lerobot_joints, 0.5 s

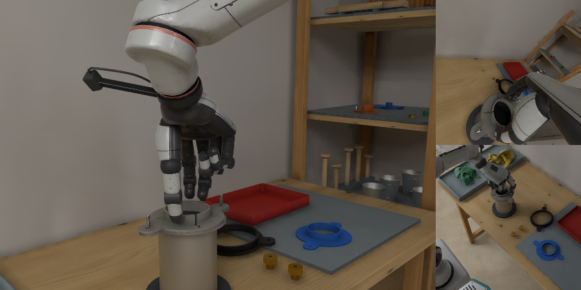R joints -30 13 102 -64 80 80, 597 152 181, 1 -2 -100, 57 -82 2, 84, tips 21 14 177, 33 120 178, 9 119 178, -14 57 94, -30 56 84. Torso joints 505. Base. Camera 27 574 404, 74 -64 -18, -65 -76 0
{"j1.pos": -29.7, "j2.pos": 13.4, "j3.pos": 101.9, "j4.pos": -64.2, "j5.pos": 79.7, "j6.pos": 79.7, "grip.pos": 62, "thumb_x.pos": 21.4, "thumb_y.pos": 14.2, "thumb_z.pos": 176.8, "index_x.pos": 33.2, "index_y.pos": 119.8, "index_z.pos": 178.2, "middle_x.pos": 8.7, "middle_y.pos": 119.1, "middle_z.pos": 178.0, "ring_x.pos": -14.0, "ring_y.pos": 57.0, "ring_z.pos": 93.6, "little_x.pos": -29.9, "little_y.pos": 55.6, "little_z.pos": 84.4, "t1.pos": 505.4, "forward.pos": 0.0, "left.pos": 0.0, "turn_left.pos": 0.0}

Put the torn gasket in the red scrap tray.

{"j1.pos": -29.8, "j2.pos": 14.0, "j3.pos": 102.8, "j4.pos": -64.2, "j5.pos": 78.3, "j6.pos": 81.4, "grip.pos": 61, "thumb_x.pos": 21.4, "thumb_y.pos": 14.4, "thumb_z.pos": 176.6, "index_x.pos": 33.2, "index_y.pos": 118.5, "index_z.pos": 178.2, "middle_x.pos": 8.7, "middle_y.pos": 118.6, "middle_z.pos": 177.7, "ring_x.pos": -14.0, "ring_y.pos": 57.6, "ring_z.pos": 93.6, "little_x.pos": -30.0, "little_y.pos": 55.6, "little_z.pos": 84.9, "t1.pos": 505.4, "forward.pos": 0.1, "left.pos": -0.1, "turn_left.pos": 0.0}
